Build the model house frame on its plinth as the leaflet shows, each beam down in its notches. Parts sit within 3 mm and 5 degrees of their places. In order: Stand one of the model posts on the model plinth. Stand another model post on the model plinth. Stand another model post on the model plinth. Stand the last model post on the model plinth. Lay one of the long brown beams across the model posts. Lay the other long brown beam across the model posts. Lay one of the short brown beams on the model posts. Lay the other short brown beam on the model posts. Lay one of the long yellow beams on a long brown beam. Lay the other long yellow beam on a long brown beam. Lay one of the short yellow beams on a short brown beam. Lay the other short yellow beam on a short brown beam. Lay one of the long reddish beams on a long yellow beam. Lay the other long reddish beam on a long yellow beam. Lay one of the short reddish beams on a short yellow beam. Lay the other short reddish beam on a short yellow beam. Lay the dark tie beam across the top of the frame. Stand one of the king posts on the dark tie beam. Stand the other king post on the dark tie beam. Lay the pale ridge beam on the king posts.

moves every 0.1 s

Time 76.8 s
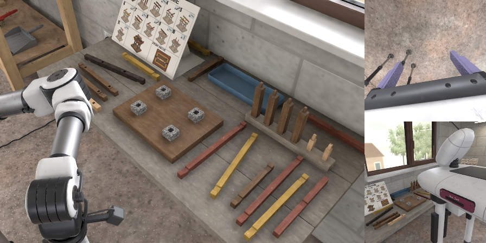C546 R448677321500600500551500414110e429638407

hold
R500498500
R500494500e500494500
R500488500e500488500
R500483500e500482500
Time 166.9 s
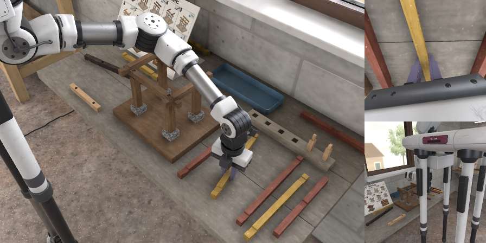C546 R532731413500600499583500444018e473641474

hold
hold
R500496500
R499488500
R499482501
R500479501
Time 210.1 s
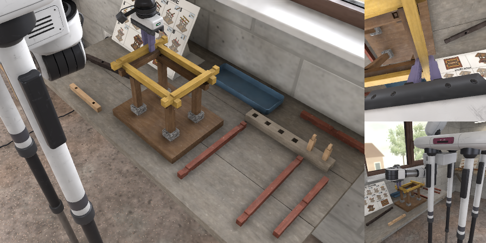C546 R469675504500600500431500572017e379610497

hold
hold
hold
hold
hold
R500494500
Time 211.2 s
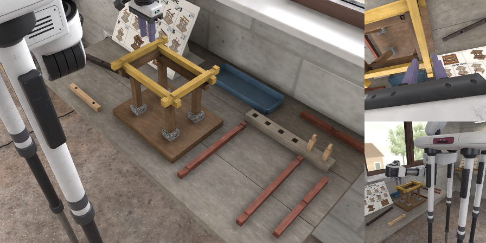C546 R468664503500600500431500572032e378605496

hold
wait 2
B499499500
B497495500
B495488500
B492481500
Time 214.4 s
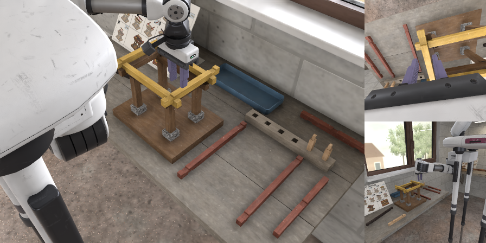C546 R496663443500600500431500572032e405603441

R543519484
R546525482
R547526483
R546527484500499500500
R546528484
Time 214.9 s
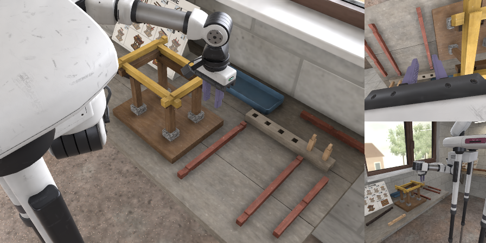C546 R520675434499600500430500572032e432607450

R546529484
R547529485e550520504
R547529485e551521500
R547529485e550520497
R546529486501499499500e548520494
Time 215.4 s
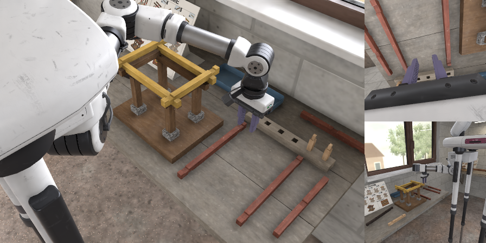C546 R546691426499600499430500571032e461618451

R546528485
R545528484
R545527484
R542530485
R539531487
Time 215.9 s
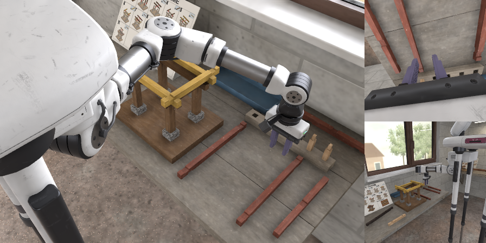C546 R570707417499600500429500571032e486628443

R528530492
R515526496
R505515499
R501505500
hold
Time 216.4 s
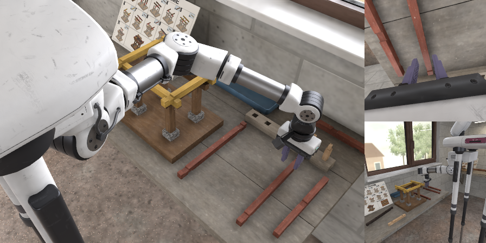C546 R578718414500600500429500571032e494634438

hold
R498509498
R496518496
R494524494
R494525494
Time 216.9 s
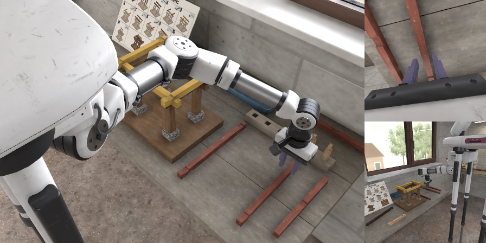C546 R576724413500600500429500571032e494637437

R495522494
R496515496
R498508498
R499503499
hold
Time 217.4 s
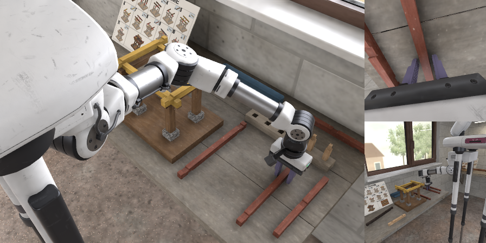C546 R574731411500600500429500571032e494641437

R500499500500500500468
hold
R500500500
hold
hold
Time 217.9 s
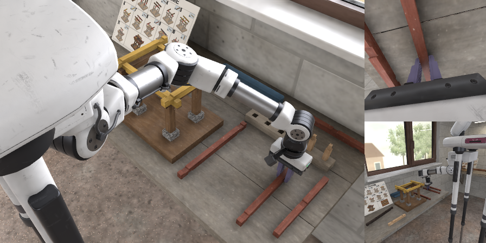C546 R574731411500600500429500571018e494641437

hold
R500499500
R500492500
R500485500
R499481500
R499481500
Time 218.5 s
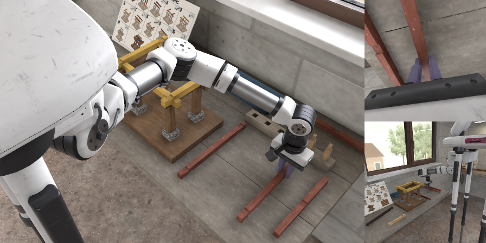C546 R574725411500600500429500571018e493638438

R500488500
R500496499
hold
hold
R493487501500501500500
R484474503500504500500
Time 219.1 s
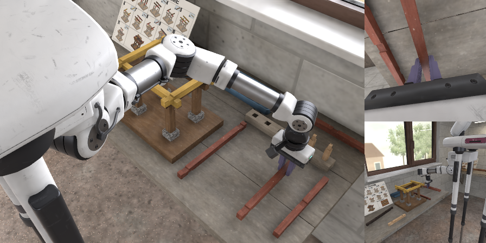C546 R573721411500600500430500571018e492635439

R473467506500508500500
R465467506499512501500
R461467506499516501500
R459468505500517501500
R458469505500518501500
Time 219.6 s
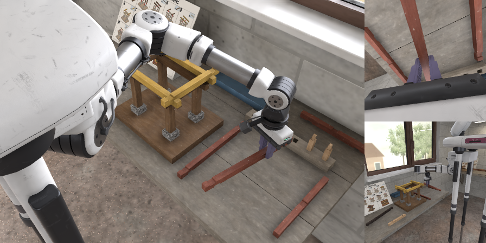C546 R555703414501600500448500586018e474623448

R459470505499518501500e459482511
R459471505499518501500
R459471505500518500500
R458472505500518500500
R458472506500518501500
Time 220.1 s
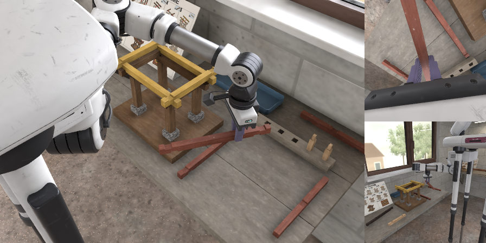C546 R532687417501600500480500598018e450612452

R458471507500518501500
R458470509499518501500
R459470510499518501500e451487490
R460470512500518501500e452490487
R461470514500518501500e450492485
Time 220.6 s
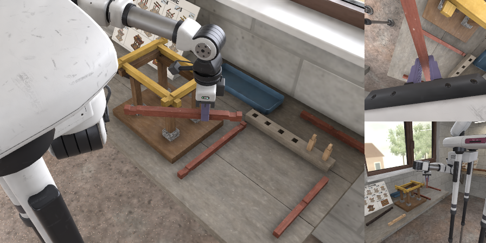C546 R512673421501600500510500599018e424604448

R462470516500518500500
R463471519500518500500
R464471522500518501500
R467472527499518501500
R469475531499517501500
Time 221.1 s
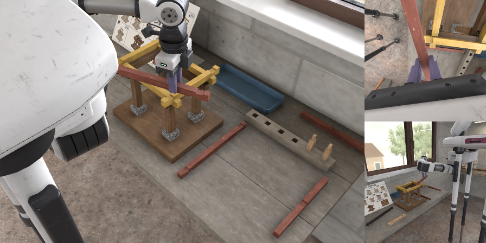C546 R490656432501600500546500589018e400602437

R470486534500517501500
R471501534501517500500
R478522527501515500500
R485537517500512501500
R493538508500507501500
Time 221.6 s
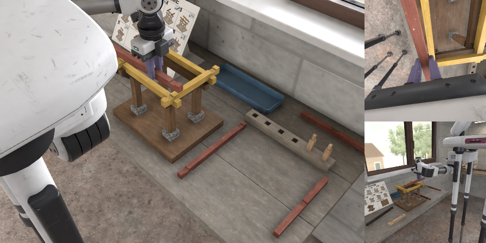C546 R477661447500600499570500572018e389612431

R498530503501504500500
R500516500
hold
hold
hold
hold
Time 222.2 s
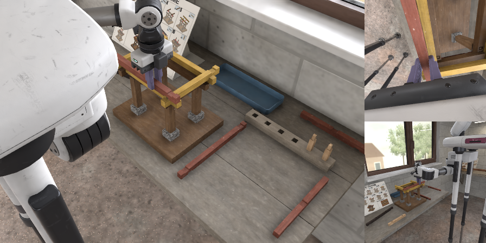C546 R477669448500600500572500569018e388616431

R501501501
R502503502
R502505502
R501505501
R500506500
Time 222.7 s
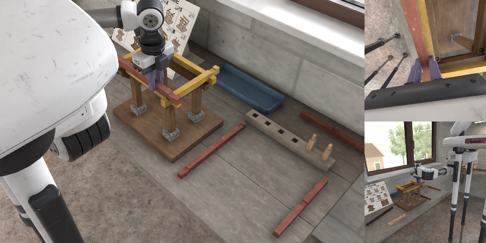C546 R477671449500600500572500569018e389617431

R500506499
R500504500
hold
R500500500
hold
R500500500500500500515
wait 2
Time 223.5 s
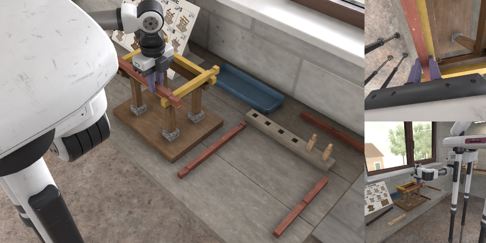C546 R477672449500600500572500569018e389617431

hold
hold
hold
R501498500
R504486501500499500500
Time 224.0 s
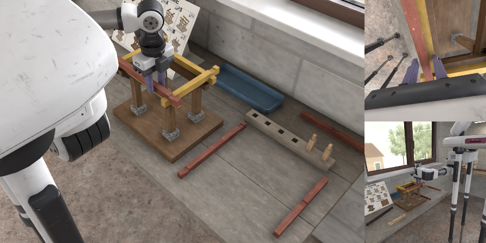C546 R478671449500600500572500569033e389617431

R509475502500496500500
R518478503500490500500
R527487503500484500500
R529494502500482500500
R527498502500481500500
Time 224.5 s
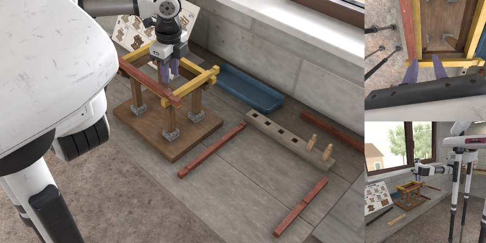C546 R490663450500600500553500585033e399611438

R526499502500481500500
R527499502500481500500e524497513
R527500502500481500500e524498512
R527501502500482500500e524497511
R526501502500482500500e525496510
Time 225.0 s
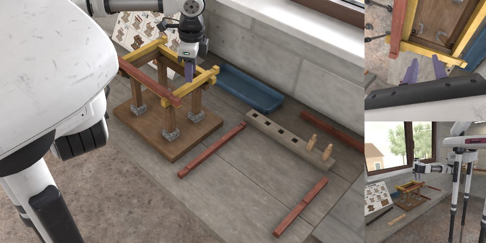C546 R504663451500600500520500598033e413608445

R526501502500481500500e524497509
R526502502500481499500
R526503502501481500500
R526505502501482500500
R526508502500482499500
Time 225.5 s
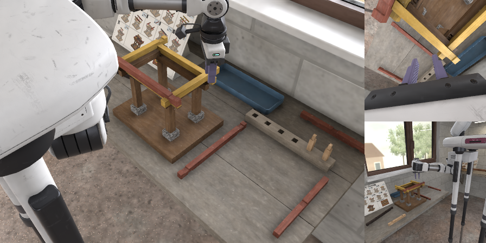C546 R518665452500600500485500599033e427607449

R524512502500481499500
R522514502500481500500
R520516502500482500500
R518519502500482500500
R516520502501481500500
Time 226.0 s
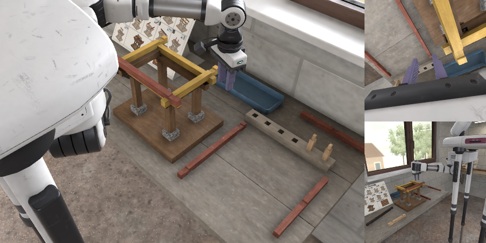C546 R529674453500600500451500587033e438610451

R515523501501481500500
R515530501500483500500
R515538502500485499500
R512546501500491499500
R509551500
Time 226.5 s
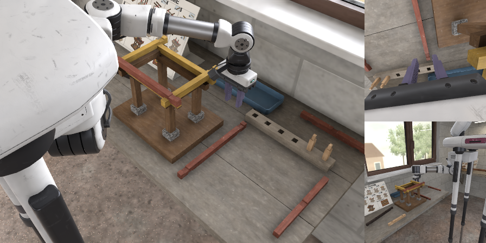C546 R537694454500600499431500572033e447618453

R505553500e509531499
R502552499
R499544500
R499533500
R499517500
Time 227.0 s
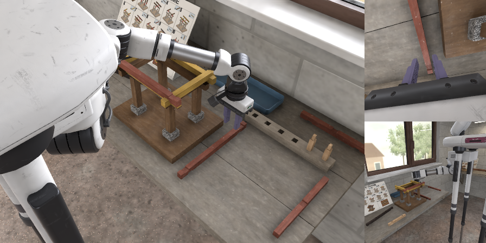C546 R537717454500600500431500572033e450632452

hold
hold
hold
hold
R501500500e506485502
Re513467502
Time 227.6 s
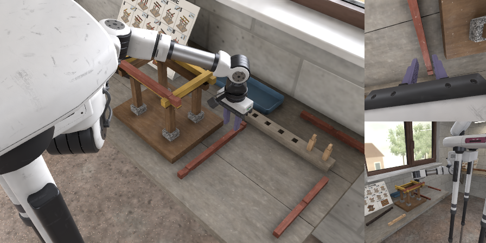C546 R537717454500600500431500572033e451630452

Re516461502
Re518460499
R499500500e520462496
Re521464494
Re521470493
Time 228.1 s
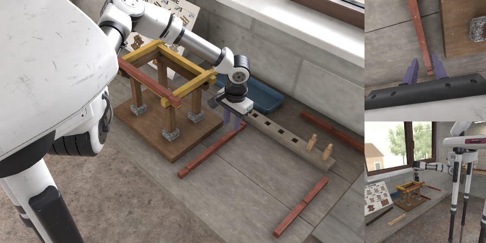C546 R537718454500600500431500572033e461610451

Re522470491
Re517478492
hold
hold
hold
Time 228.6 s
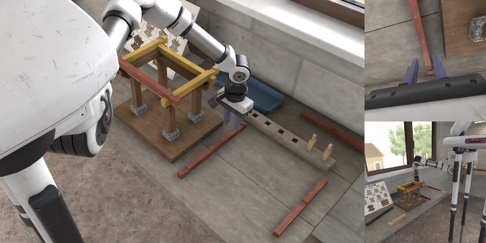C546 R537717454500600500431500572033e468601448

R497509498e497510503
R495519495e493522506
R494525494e490529507
R493526494e493527505
R494523495e497520503
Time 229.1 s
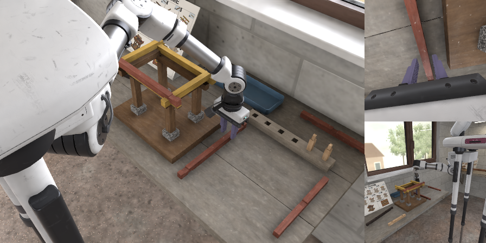C546 R535727451500600500431500572033e464611450

R496516496e497516502
R498508499e495512502
Re497506501
R500500500
R500501499500500500468
